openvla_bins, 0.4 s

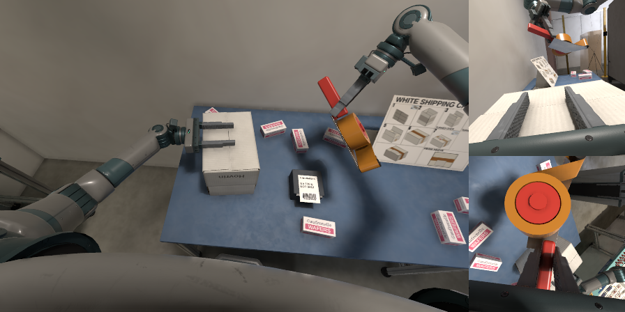R 316 -138 649, -48 71 52, -56 21 -80, 22. L -12 -82 775, 100 -4 7, 7 85 -53, 70. Base. Head 8 58. Camera 1626, 0 -53 -85

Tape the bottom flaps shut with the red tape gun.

87 102 126 160 88 120 23 128 128 128 128 128 128 140 128 128 128 128 128
